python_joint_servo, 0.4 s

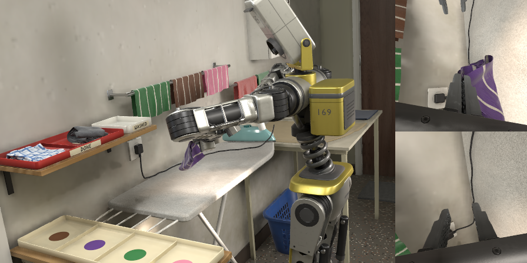R joints 94 41 -116 126 14 -72 14, 501 -120 1038, 86 9 -50, -50 -5 -87, 35. L joints 88 58 -112 135 0 -40 -4, 441 78 1062, 72 -56 -40, -32 24 -92, 2. Torso joints 490. Base. Camera -519 1482 1513, 55 -80 -24, -84 -54 -10
right.servo_j([1.635, 0.717, -2.029, 2.201, 0.243, -1.261, 0.246])
right.gripper.move(0.035)
left.servo_j([1.530, 1.007, -1.948, 2.358, 0.009, -0.706, -0.061])
left.gripper.move(0.002)
torso.move(0.490)
base.move(0.000, 0.000, 0.000)

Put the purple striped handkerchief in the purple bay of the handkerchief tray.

left.servo_j([1.701, 1.190, -2.025, 2.377, 0.165, -0.615, -0.151])
left.gripper.move(0.000)
